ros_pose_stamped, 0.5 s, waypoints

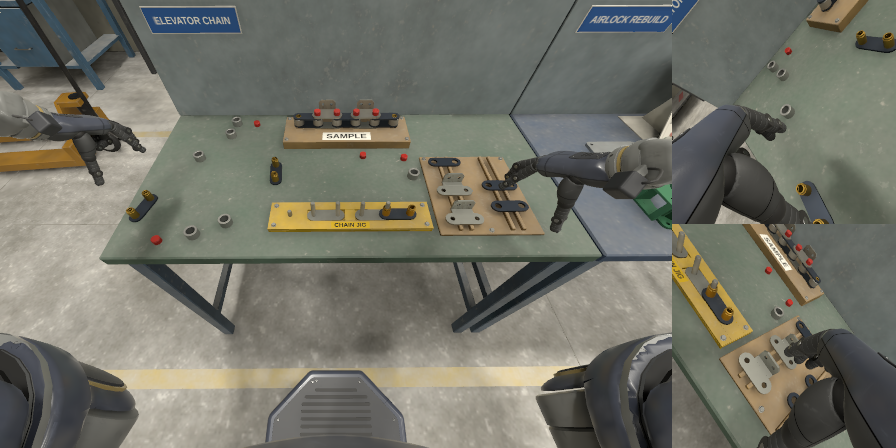R 432 -368 1043, 0 0 -100, 90 43 0, 96, tips 15 -12 123, 21 106 124, 4 106 125, -13 107 122, -28 104 102. L 562 482 1029, 0 -1 -100, -95 31 0, 96, tips 15 10 124, 24 -104 125, 6 -104 125, -10 -40 66, -21 -39 59. Base. Head 0 54. Camera 106 0 1432, 58 0 -81, 0 -100 0
right_pose: {position: {x: 0.4316, y: -0.3679, z: 1.0434}, orientation: {x: 0.534, y: 0.846, z: 0.001, w: 0.001}}
right_gripper: {position: 0.0960}
right_thumb: {thumb_x: 0.0150, thumb_y: -0.0120, thumb_z: 0.1231}
right_index: {index_x: 0.0211, index_y: 0.1056, index_z: 0.1242}
right_middle: {middle_x: 0.0040, middle_y: 0.1063, middle_z: 0.1253}
right_ring: {ring_x: -0.0125, ring_y: 0.1067, ring_z: 0.1216}
right_little: {little_x: -0.0281, little_y: 0.1044, little_z: 0.1022}
left_pose: {position: {x: 0.5621, y: 0.4824, z: 1.0290}, orientation: {x: 0.587, y: -0.810, z: 0.002, w: 0.003}}
left_gripper: {position: 0.0960}
left_thumb: {thumb_x: 0.0146, thumb_y: 0.0103, thumb_z: 0.1236}
left_index: {index_x: 0.0241, index_y: -0.1037, index_z: 0.1250}
left_middle: {middle_x: 0.0058, middle_y: -0.1038, middle_z: 0.1251}
left_ring: {ring_x: -0.0098, ring_y: -0.0404, ring_z: 0.0661}
left_little: {little_x: -0.0215, little_y: -0.0387, little_z: 0.0593}
base: {forward: 0.0000, left: 0.0000, turn_left: 0.000}
head: {pan: 0.000, tilt: 0.949}

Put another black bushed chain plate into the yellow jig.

right_pose: {position: {x: 0.4314, y: -0.3679, z: 1.0425}, orientation: {x: 0.534, y: 0.846, z: 0.001, w: 0.001}}
left_pose: {position: {x: 0.5738, y: 0.5369, z: 0.9501}, orientation: {x: 0.619, y: -0.785, z: -0.001, w: -0.001}}
left_thumb: {thumb_x: 0.0146, thumb_y: 0.0103, thumb_z: 0.1238}
left_index: {index_x: 0.0240, index_y: -0.1038, index_z: 0.1252}
left_ring: {ring_x: -0.0098, ring_y: -0.0404, ring_z: 0.0655}
left_little: {little_x: -0.0213, little_y: -0.0386, little_z: 0.0593}
base: {forward: 0.0002, left: 0.0001, turn_left: 0.000}
